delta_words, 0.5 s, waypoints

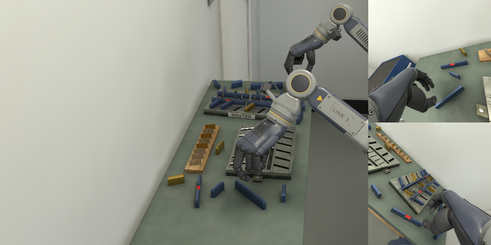R 336 668 1611, -7 100 1, -99 -7 10, 20, tips 15 29 124, 23 64 125, 6 64 125, -10 40 66, -21 39 60. L 107 668 1031, -6 100 -2, 90 7 42, 19, tips 15 -29 124, 24 -64 125, 6 -64 125, -10 -40 66, -21 -39 59. Base. Camera 759, -4 45 89, 100 8 0

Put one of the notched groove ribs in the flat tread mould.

R right 7 down 27 near 15 ccw 2 tipleft 1 close 1t500501501i500500500m500501500r500500500l501500500 L right 12 down 28 away 8 ccw 6 open 1t500500500i500500501m501499500r500499500l500500501 B500500500
